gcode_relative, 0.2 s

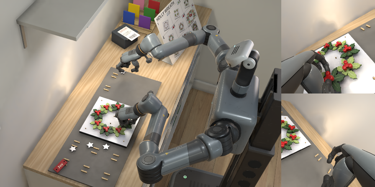R 575 -212 129, 0 0 -100, 98 20 0, 18, tips 17 22 108, 26 70 109, 6 44 75, -13 40 67. L 503 49 50, 1 -6 -100, -98 -18 0, 8, tips 17 -28 107, 25 -62 109, 6 -45 63, -14 -43 57. Base. Camera 242 1154 1486, 12 -67 -73, -96 -26 7

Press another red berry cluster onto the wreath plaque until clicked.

T1 G91 G1 X0.0 Y0.0 Z0.0 A0.0 B0.0 C0.0 S18.7
T2 G91 G1 X0.1 Y0.2 Z-1.9 A0.0 B0.0 C0.0 S0.0
